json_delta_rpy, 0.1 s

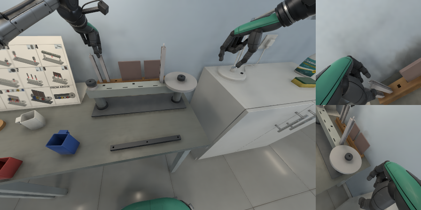R 553 -325 254, 0 0 -100, 83 55 0, 29, tips 15 16 124, 15 77 126, 6 44 74, -10 40 66, -21 39 60. L 774 188 200, 0 0 -100, -100 -6 0, 17, tips 15 -24 124, 15 -69 125, 7 -43 74, -10 -40 66, -21 -39 59. Base. Head -8 30. Camera 218 -13 410, 67 -12 -73, -13 -99 4

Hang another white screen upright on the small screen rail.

{"left": {"position": {"x": 0.8, "y": 0.6, "z": -2.4}}}
